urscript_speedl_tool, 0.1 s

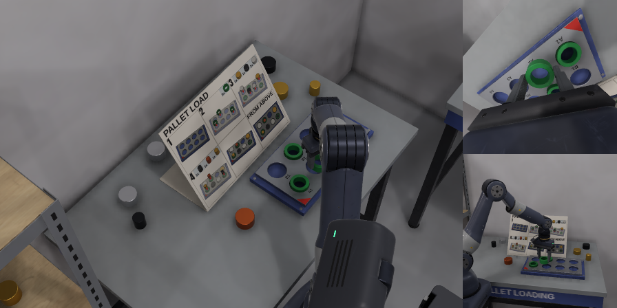R 204 1519 1059, 0 100 -1, -86 0 -51, 55. Base. Camera 1616, -3 81 58, 100 4 0

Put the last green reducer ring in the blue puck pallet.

speedl(in_tool([-0.100, -0.198, -0.002, 0.01, 0.02, 0.26]), a=5)
rq_move(162)
set_base([0.000, 0.000, 0.00])
